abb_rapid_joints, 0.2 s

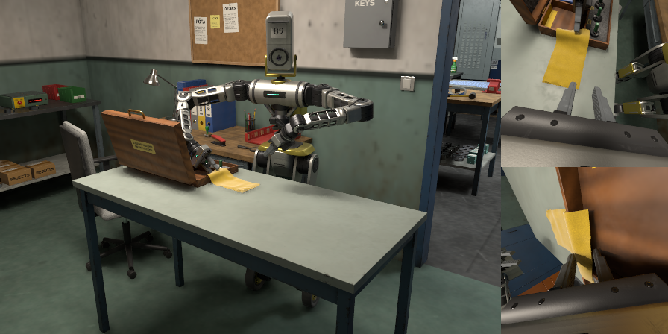R joints 74 61 -107 97 142 -40 -3, 408 -166 38, 3 79 -62, -3 -61 -79, 31. L joints 83 59 -92 108 123 -57 -64, 396 115 159, -12 -70 -71, -99 16 0, 30. Torso joints 463. Base. Camera 2037 950 680, -83 -47 -30, -49 87 -1
T_ROB_R: MoveAbsJ [73.6,61.3,-107.3,96.7,142.5,-40.0,-3.2], vmax, fine, tool0;
T_ROB_R: g_MoveTo 31.3;
T_ROB_L: MoveAbsJ [82.7,58.5,-92.4,107.9,123.4,-57.3,-63.7], vmax, fine, tool0;
T_ROB_L: g_MoveTo 30.3;
Set_torso [463.1];
Set_base [0.0,0.0,0.0];

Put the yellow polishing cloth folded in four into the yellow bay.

T_ROB_R: MoveAbsJ [74.4,61.6,-107.5,97.7,141.6,-39.5,-2.2], vmax, fine, tool0;
T_ROB_R: g_MoveTo 27.3;
